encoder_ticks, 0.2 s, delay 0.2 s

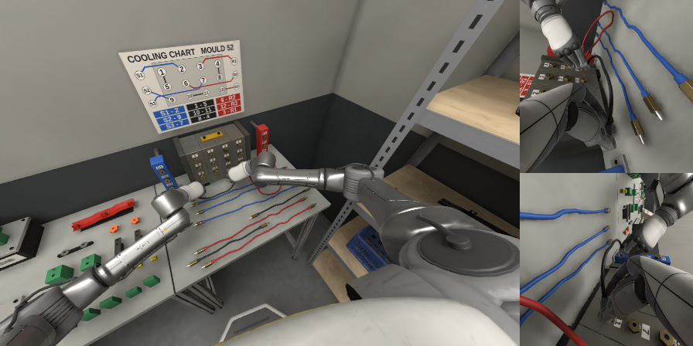R joints 45 41 -65 92 51 -24 -59, 731 -89 79, 76 9 -64, -20 97 -10, 0, tips 18 40 122, 19 62 124, 7 49 69, -11 46 62. L joints 32 33 -57 96 7 -45 -6, 688 110 57, 59 25 -76, -39 92 0, 0, tips 18 -40 123, 19 -62 124, 7 -49 69, -11 -46 61. Torso joints 873. Base. Camera 133 -26 712, 65 -22 -73, -32 -95 0
2560,2510,1303,3090,2627,1775,1381,0,18,40,122,19,62,124,7,49,69,-11,46,62,2408,2421,1405,3144,2133,1542,1981,0,18,-40,123,19,-62,124,7,-49,69,-11,-46,61,873,0,0,2048

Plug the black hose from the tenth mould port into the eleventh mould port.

2603,2510,1279,3071,2699,1756,1375,0,18,46,120,19,57,122,7,49,69,-11,46,62,2408,2421,1405,3145,2133,1541,1981,0,18,-46,120,20,-55,121,7,-49,69,-11,-46,61,873,0,0,2048
